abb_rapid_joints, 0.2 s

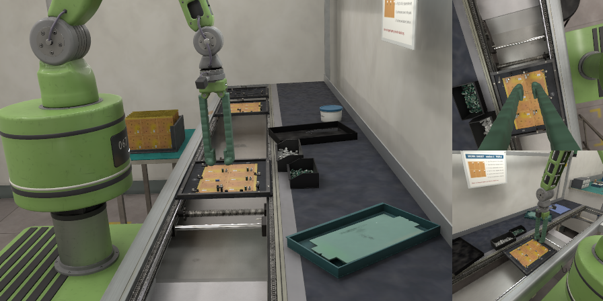R joints 3 32 131 -4 16 95, 484 -30 79, 2 -2 -100, -100 8 -2, 26. Torso joints 5. Camera 627 -1291 479, -9 95 -29, 99 8 -7
MoveAbsJ [3.3,32.3,130.6,-4.2,15.7,95.4], vmax, fine, tool0;
g_MoveTo 25.9;
Set_torso [5.4];

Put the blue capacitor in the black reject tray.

MoveAbsJ [2.0,35.2,131.8,-1.2,12.5,90.6], vmax, fine, tool0;
